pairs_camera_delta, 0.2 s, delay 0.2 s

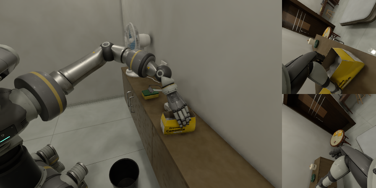R -411 221 -46, 94 -18 29, 31 80 -52, 81, tips 13 -10 103, 18 89 104, 3 90 105, -11 90 102, -24 88 86. L 161 103 598, 38 77 51, -13 -50 86, 80, tips 13 6 105, 18 -86 105, 3 -86 105, -10 -85 102, -23 -83 88. Camera 457, -3 -86 -51

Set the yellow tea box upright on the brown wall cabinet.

R: position x=+0 y=+0 z=+0 | L: position x=+0 y=+0 z=+0 grip=-15 thumb thumb_x=+0 thumb_y=-12 thumb_z=+0 index index_x=+0 index_y=-1 index_z=+0 middle middle_x=+0 middle_y=+11 middle_z=+0 ring ring_x=+0 ring_y=+11 ring_z=+0 little little_x=+0 little_y=+8 little_z=+4
